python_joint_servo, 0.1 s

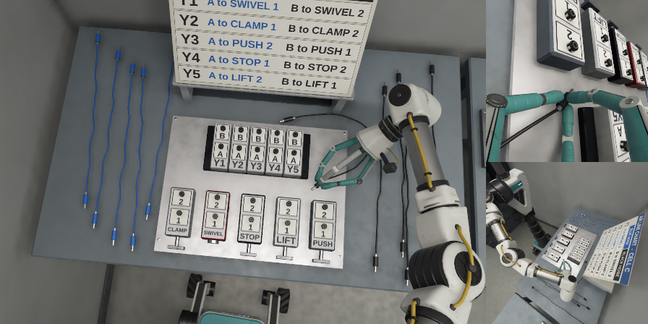R joints 66 29 -67 48 115 -107 -52, 546 -168 22, -55 58 -60, 42 82 40, 8, tips 0 -12 198, 6 4 197, -10 7 199. Torso joints 374. Base. Camera 304 -14 1083, 24 4 -97, 16 -99 -1
arm.servo_j([1.159, 0.499, -1.168, 0.842, 2.000, -1.862, -0.916])
arm.gripper.move(0.008)
arm.move_thumb(0.000, -0.012, 0.198)
arm.move_index(0.006, 0.004, 0.197)
arm.move_middle(-0.010, 0.007, 0.199)
torso.move(0.374)
base.move(0.000, 0.000, 0.000)

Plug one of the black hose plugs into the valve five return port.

arm.servo_j([1.161, 0.521, -1.162, 0.888, 2.011, -1.860, -0.887])
arm.gripper.move(0.000)
arm.move_thumb(0.000, -0.010, 0.198)
arm.move_index(0.005, 0.003, 0.197)
arm.move_middle(-0.006, 0.002, 0.197)
